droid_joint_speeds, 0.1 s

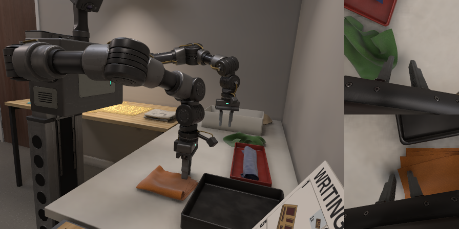R joints 94 5 -111 79 -70 8 160, 557 -66 798, 0 0 -100, 8 -100 0, 26. L joints 107 35 -120 76 -73 18 55, 603 371 881, 0 0 -100, -96 -27 0, 34. Torso joints 654. Base. Camera 776 -754 1161, -37 90 -22, 92 39 5

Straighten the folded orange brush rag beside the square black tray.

[0.00, 0.01, 0.00, 0.00, 0.00, 0.00, -0.01, 0.79, 0.00, 0.00, 0.00, 0.00, 0.00, 0.00, 0.00, 0.69, 0.000, 0.000, 0.000, 0.00]
